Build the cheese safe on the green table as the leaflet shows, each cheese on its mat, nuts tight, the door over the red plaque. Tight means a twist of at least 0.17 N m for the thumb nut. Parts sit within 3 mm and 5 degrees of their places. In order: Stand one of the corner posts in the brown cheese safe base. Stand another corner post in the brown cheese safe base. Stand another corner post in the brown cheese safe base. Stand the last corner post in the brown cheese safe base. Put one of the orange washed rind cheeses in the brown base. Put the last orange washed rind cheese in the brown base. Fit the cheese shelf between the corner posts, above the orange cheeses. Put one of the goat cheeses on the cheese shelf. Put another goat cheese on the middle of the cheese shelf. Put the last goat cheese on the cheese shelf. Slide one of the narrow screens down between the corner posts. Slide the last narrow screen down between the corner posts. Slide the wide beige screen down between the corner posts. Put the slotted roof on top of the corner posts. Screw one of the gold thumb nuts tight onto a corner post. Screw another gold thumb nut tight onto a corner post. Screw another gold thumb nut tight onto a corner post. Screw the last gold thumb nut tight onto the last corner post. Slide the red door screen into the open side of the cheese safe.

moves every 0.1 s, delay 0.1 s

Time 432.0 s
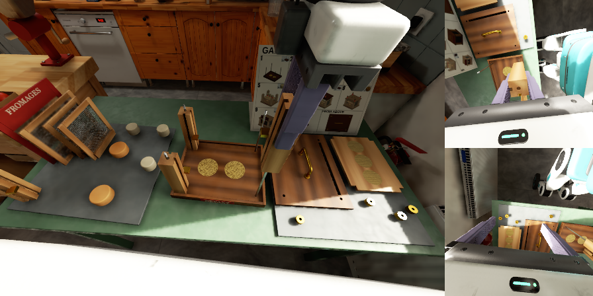C553 R606553268500600499401500511128e633514203 L526553296499600500489500401036e450485292 E506553

L501509500
L501509500
L500510500
L500512499
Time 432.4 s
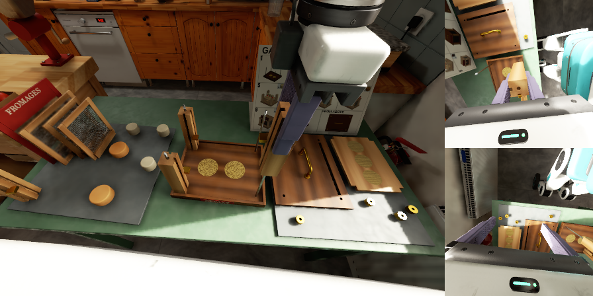C553 R606553268500600499401500511128e633514203 L526557296499600500489500401036e451486293 E506553

L500514500
L500515500
L500515500
L500515501
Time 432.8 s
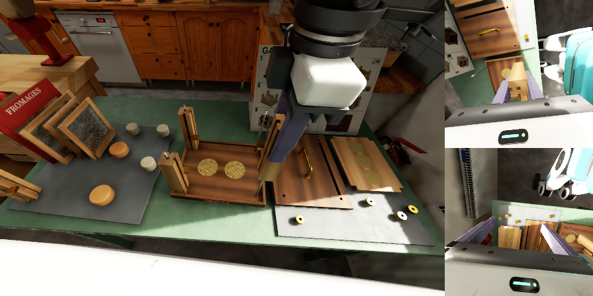C553 R606553268500600499401500511128e633514203 L526563296499600500489500401036e451489295 E506553

L500515500
L500515500
L501515500e502503502
L501515500e503503502
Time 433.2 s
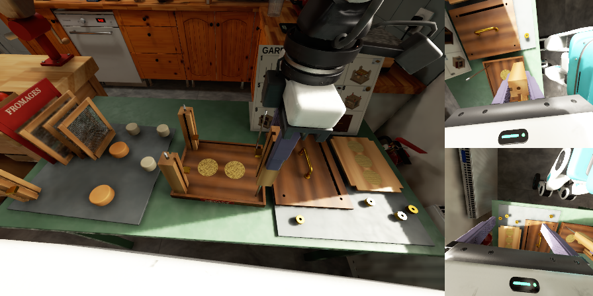C553 R606553268500600499401500511128e633513203 L526570296499600500489500401036e452491297 E506553

L501514500e502504503
L501515500e502505503
L501516500e502506503
L501516500e502506503
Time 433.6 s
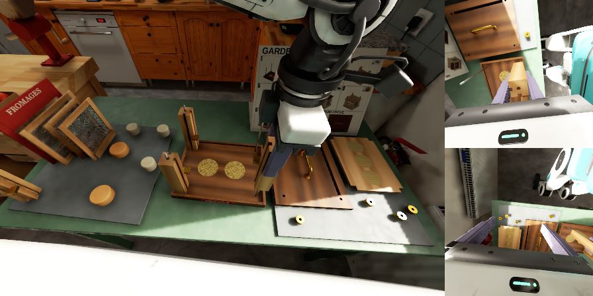C553 R606553268500600499401500511128e633514203 L526577296499600500489500401036e453493298 E506553

L501515500e502506503
L501515500e502506503
L501515500e502506503
L500514500e502506503
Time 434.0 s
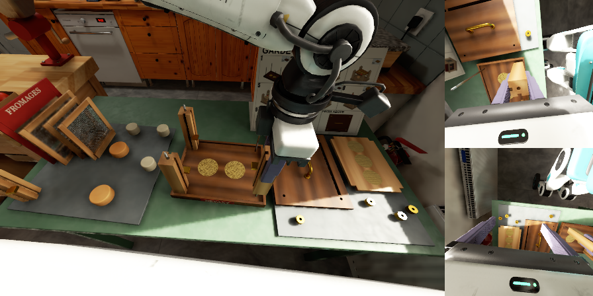C553 R606553268500600499401500511128e633513203 L526584296499600500489500401036e454496299 E506553

L500515500e503506503
L500515500e503506503
L500514500e503505502
L500512499e503505502
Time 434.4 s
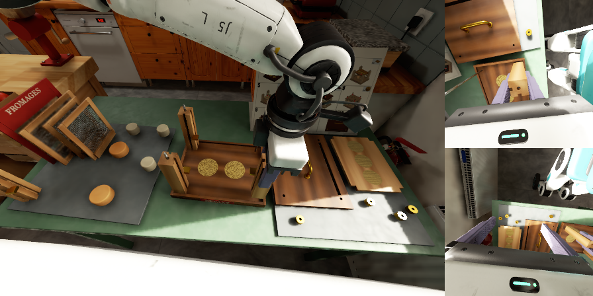C553 R606553268500600499401500511128e633514203 L526591296500600500489500401036e455498300 E506553

L500509499e502504502
L500507500e502503501
L500506500e502502501
L500505500e502502501
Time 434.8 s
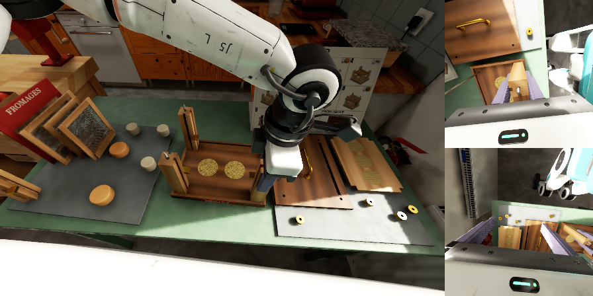C553 R606553268500600499401500511128e633513203 L526595296499600500489500401036e456500301 E506553

L500504500e501502500
L500503501e501502500
Le501501500
L500503500
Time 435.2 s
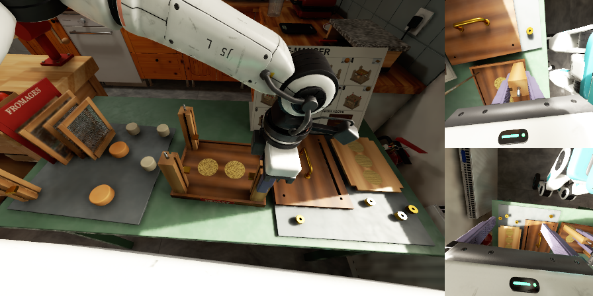C553 R606553268500600499401500511128e633513203 L526596296499600500489500401036e456500301 E506553

L500503500500500500500
hold
hold
L500503500500500500520
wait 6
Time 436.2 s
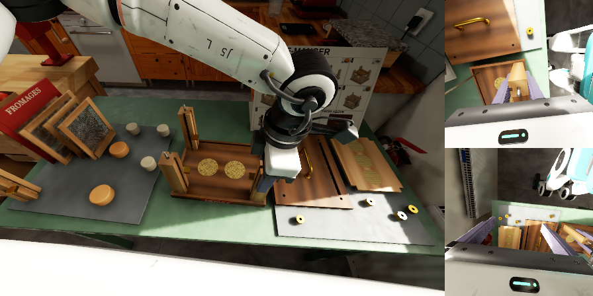C553 R606553268500600499401500511128e633513203 L526596296499600500489500401046e456500301 E506553

hold
hold
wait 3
L500497500
L500492501
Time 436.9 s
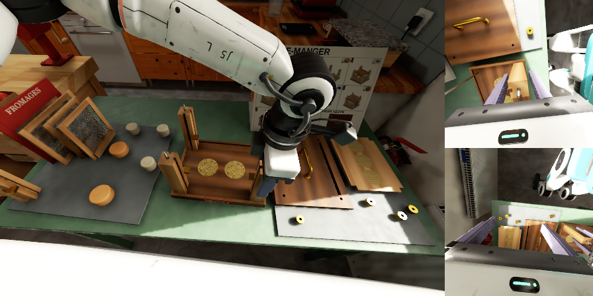C553 R606553268500600499401500511128e633513203 L526596296499600500489500401056e456500301 E506553

L500486501
L499479500
L499472500
L500466500
